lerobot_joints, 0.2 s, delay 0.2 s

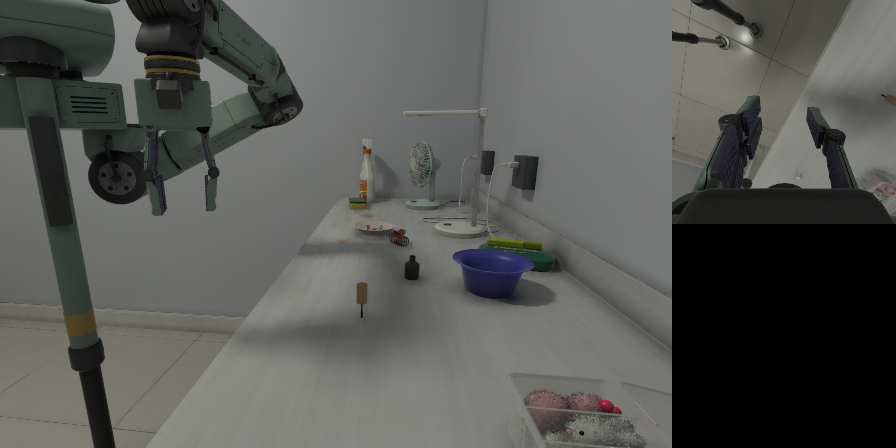R joints 24 114 67 111 58 100 -34, 239 -392 196, 0 1 -100, 94 -34 -1, 51. Torso joints 530. Camera 103 -905 275, 59 78 -23, 80 -61 0
{"j1.pos": 24.5, "j2.pos": 114.5, "j3.pos": 67.1, "j4.pos": 111.5, "j5.pos": 57.9, "j6.pos": 100.4, "j7.pos": -33.9, "grip.pos": 43, "t1.pos": 529.5}

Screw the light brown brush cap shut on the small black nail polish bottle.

{"j1.pos": 19.7, "j2.pos": 112.9, "j3.pos": 75.2, "j4.pos": 104.2, "j5.pos": 64.1, "j6.pos": 97.7, "j7.pos": -61.8, "grip.pos": 33, "t1.pos": 530.2}
